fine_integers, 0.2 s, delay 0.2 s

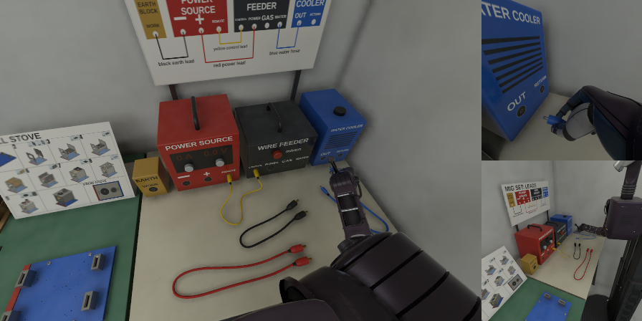R 370 -589 61, 62 -14 -77, -23 -97 0, 3, tips 12 27 105, 14 49 106, 6 38 53, -8 36 47, -18 35 43. Base. Head -27 50. Camera 118 -38 699, 57 -29 -77, -45 -89 0
37027,-58905,6123,28703,-3301,10285,348,1194,2729,10473,1373,4909,10596,568,3765,5299,-834,3619,4711,-1821,3468,4310,0,0,0,-4707,8726

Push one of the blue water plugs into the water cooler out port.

40474,-59722,5404,28545,-4023,9909,0,1471,4556,9864,1708,2997,9805,566,3769,5295,-842,3658,4707,-1788,3468,4307,-4,8,3,-4695,8726
